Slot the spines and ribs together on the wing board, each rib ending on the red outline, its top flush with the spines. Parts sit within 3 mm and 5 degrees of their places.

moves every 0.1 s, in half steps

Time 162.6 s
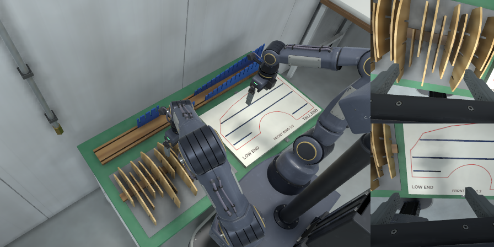C556 R586727439500600500573500569110e643636396 L505748390500600500573500569110e515643328

R500498498 L500498498
B505503500
B516510500
B528518500
B536523500
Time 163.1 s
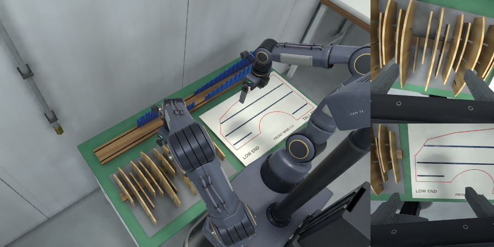C556 R576727441500600500573500569110e636637398 L496748392500600500573500568110e508643330

B535522500
B527517500
B514509500
hold
hold
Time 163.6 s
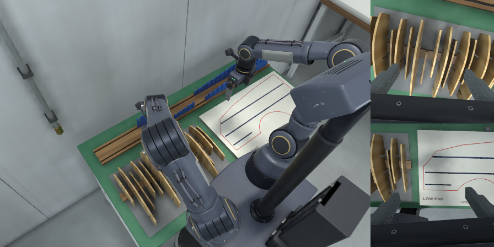C556 R565727444500600500573500569110e623636401 L485748395500600500573500569110e494643333

hold
hold
hold
hold
hold
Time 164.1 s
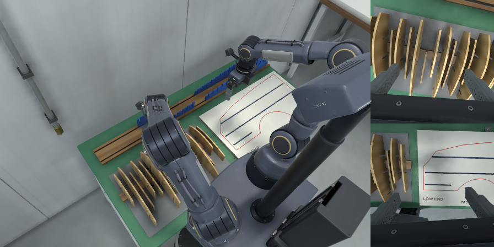C556 R565727444500600500573500569110e623637402 L484748395500600500573500569110e494643333

R500500500500504500500 L501498496500504500500
R500500502500510500500 L501496494500510500500
R502500502500518500500 L502494492500518500500
R504500503500522500500 L504494491500524500500
R505502505500528500500 L502494488500528500500
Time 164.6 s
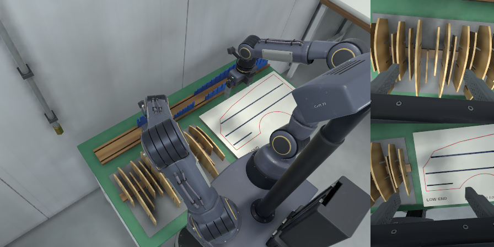C556 R565728445500600499582500557110e622637402 L485747394500600500582500557110e494642331

R505502507500534500500 L502492488500532500500
R503502507502534500500 L502490488500534500500
R503502507502534500500 L502490488500534500500
R505502505500536500500 L505490487500536500500
R505502507500534500500 L503492486500534500500
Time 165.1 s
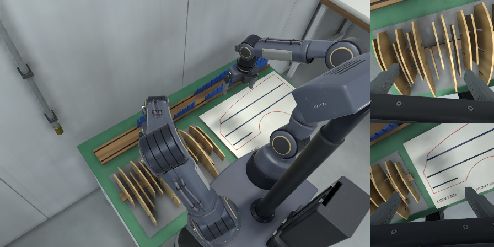C556 R566729448500600500596500527110e622637403 L485745391500600500596500527110e493642327

R505502507500534500500 L502494488500534500500
R505502507500536500500 L502492488500536500500
R505502507500534500500 L502492488500536500500
R505502507500534500500 L504490489500536500500
R505502507500536500500 L504492489500534500500
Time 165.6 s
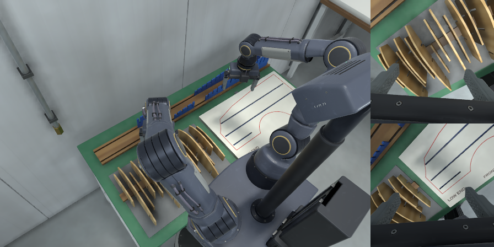C556 R567730450500600499600500494110e621637404 L486743388500600500600500494110e492641323

R505502507502536500500 L502492488500534500500
R505502507502534500500 L500490488500534500500
R505502507500534500500 L500490488500536500500
R505504505500536500500 L500492488500536500500
R503504505500534500500 L502490490500534500500
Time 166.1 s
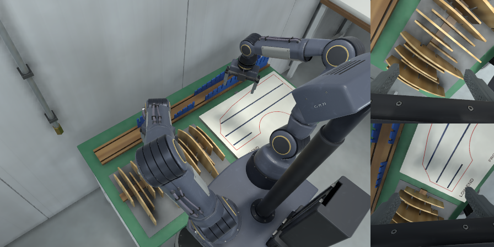C556 R568731453500600500592500461110e620637405 L486741385500600500592500461110e492641319

R503502505500534500500 L502490488500534500500
R505500507500534500500 L503492486500534500500
R505502507502534500500 L505494487500534500500
R505502507502534500500 L502492488500534500500
R503502505500532500500 L502492488500532500500
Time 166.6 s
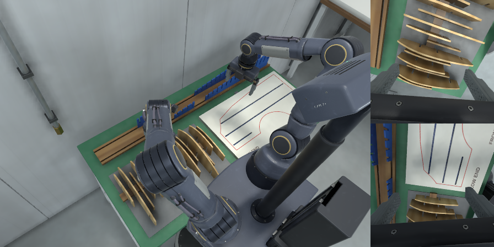C556 R569731455500600500575500434110e619637406 L487739382500600500575500434110e492640316

R501502504500530500500 L502492488500528500500
R502502502500524500500 L502494490500524500500
R504502503500520500500 L504494493500520500500
R504500503500514500500 L503496495500514500500
R504500503500510500500 L501498496500510500500
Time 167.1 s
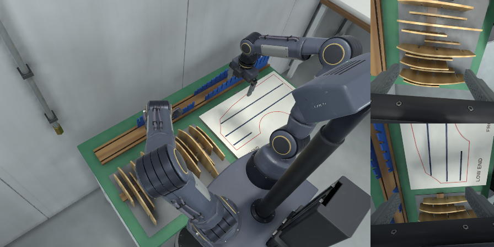C556 R570732456500600500561500421110e619637407 L487738381500600500561500421110e493640313

R502500500500506500500 L498498498500506500500
L500498498
hold
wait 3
R501498496
R501496496 L501498496
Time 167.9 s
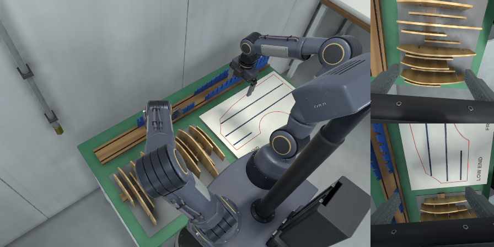C556 R570732456500600500560500420110e618637407 L487738381500600500559500420110e493640313

hold
hold
hold
R506498509 L495498493
R512498521 L490498488
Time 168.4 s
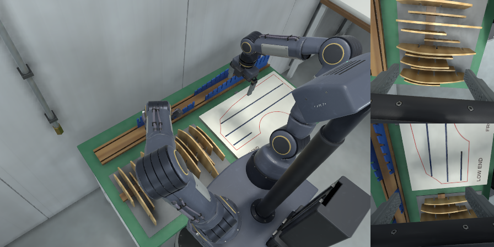C556 R571732458500600500560500420110e618637407 L486737380500600500559500420110e493640312

R517498536 L484500480
R522498550 L477500475
R529498565 L466500468
R533500576 L460502465
R535502579 L461500463
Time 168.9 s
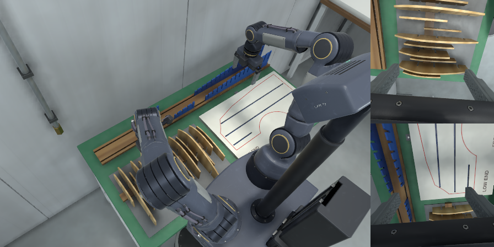C556 R578732475500600499560500420110e615639413 L478738372500600500559500420110e494640307

R535502579 L463496462502500500500
R534502572 L465496462
R528502561 L468496467
R524500552 L471498472
R520498543 L476500477
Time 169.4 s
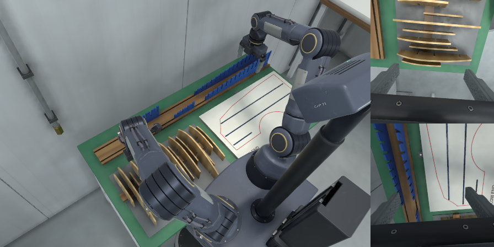C556 R585733492500600499560500420110e611644424 L469737364500600501559501420110e496639302

R516498530 L483500484
R512498523 L488498487
hold
R502498502 L499500496
L500500498
hold
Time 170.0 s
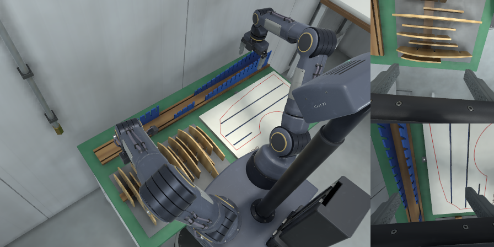C556 R587733497500600500560500420110e610646427 L466737362500600501559501420110e496639301

R502500500 L500498498
R504504509503500496500 L493500493
R508510522506500493500 L484502487
R511516535508500491500 L471502480
R515522546511500488500 L463502472
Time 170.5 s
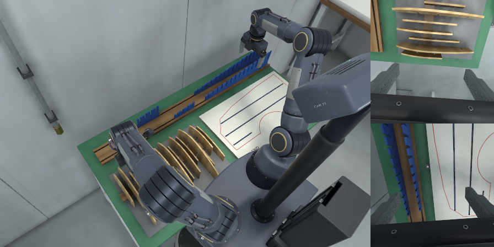C556 R589736503505600504560500420110e608648430 L462738359500600501559501420110e496639300

R522530562513500484500 L454504466
R528536573516500481500 L447504460500498500500
R530538572516500481500 L447504460
R526534563514500482500 L453504462498500500500
R524526554511500486500 L460504465
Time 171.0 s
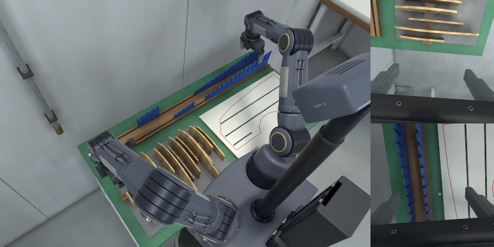C556 R596745521522596516560500420110e601657440 L448739349500600500560500420110e494640300

R520520543511500488500e490530527 L469502473500500500500
R512514531508500491500e494522517 L479502483
R506508522505500495500 L484500489
R504502511 L491500494
R502500502502500498500 L497500495
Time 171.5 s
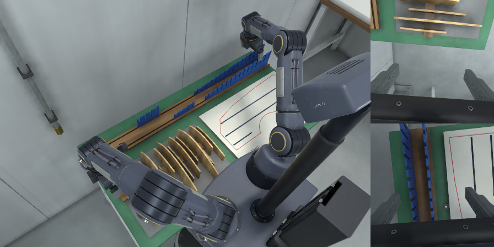C556 R598748528527594520560500420110e599663445 L443740346501600500560500420110e492641299

hold
hold
R502506500500500500494 L497500493503500496500
R502516502500498500483 L491502486508500491500
R501526504 L484506478511500486500
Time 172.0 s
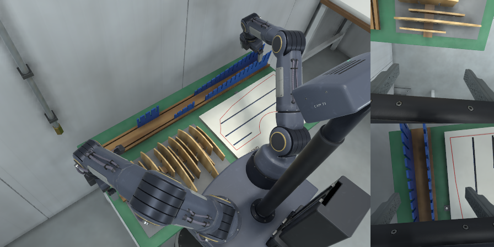C556 R598751529527594521560500420110e598664446 L442740344505600504560500420110e491642299

R501534506500500500469 L479510473514500480500
R502544509 L476510468517500477500
R504550509500500502465 L473508464519500475500
R504552509 L469508463522500474500
R505552507500498500479 L468508465522500474500
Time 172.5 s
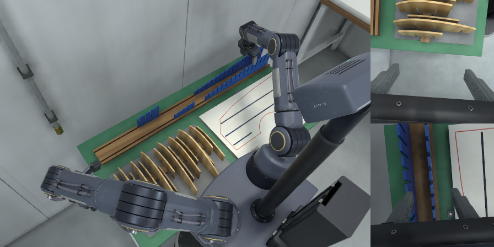C556 R599764531527594520560500420057e597671451 L434743336527594520560500420110e482647297

R505554507 L469510463520500473500
R505552507502500500495 L469508463520500473500
R503552505 L469506463520500473500
R501554504500500500495 L467506461520500473500
R499548504 L468508465519500475500
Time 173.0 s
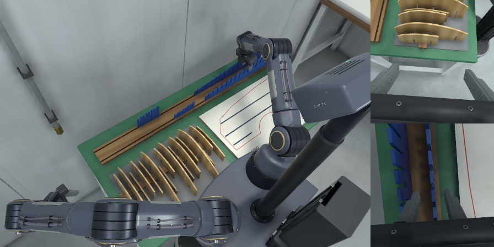C556 R599779533527594520560500420040e596680455 L425745326549579536560500420110e467662293

R500544502502500500497 L472510470517498477500
R502540498 L475508472515498479500
R504534499 L480506478513500484500
R504524499 L487504483511500488500
R502518498 L492502488506500491500
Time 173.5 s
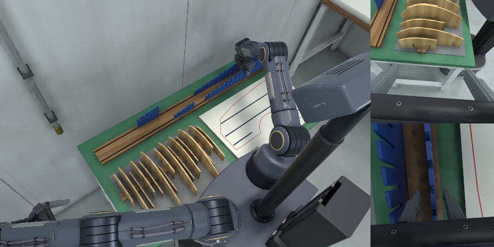C556 R600788533527594521560501420037e594687458 L419747320560565546560500420110e457679290

R502510498 L495502493
R502502498500500500503
L502498498500500500500
hold
hold
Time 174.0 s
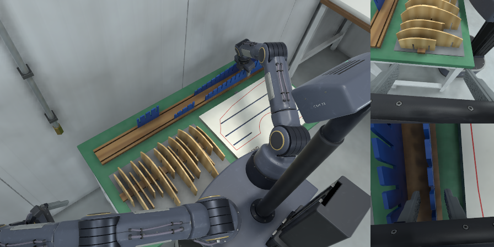C556 R600789533527594521560500420040e594688458 L419747319561564546560500420110e456681290

R502498500500500502496
hold
R502500498500500500500
hold
hold
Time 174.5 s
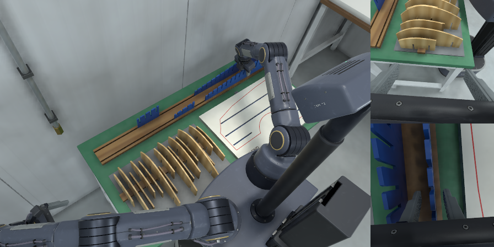C556 R600789533527594521560500420036e595688458 L419747319561564546560500420110e456681290

R500498500500500500464
hold
hold
hold
hold
hold
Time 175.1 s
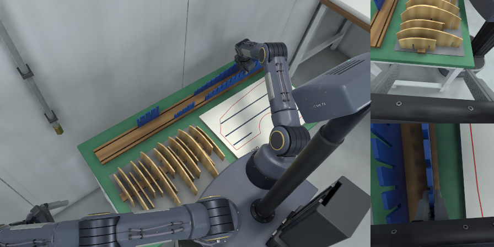C556 R600789533527594520560500420006e594688458 L419747319561564546560500420110e456681290

R500488500
R500474500
R502460502
R502452500
R509452488
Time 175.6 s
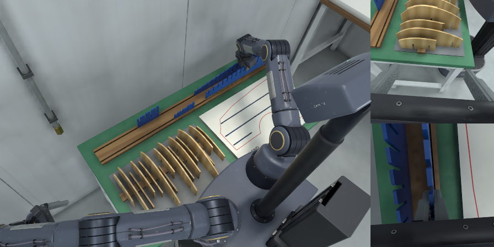C556 R600781533527594521560501420006e595683457 L419747319561564546560500420110e456681290

R514456472
R521472455
R527490440
R534500434e520454473
R534502434e521460476
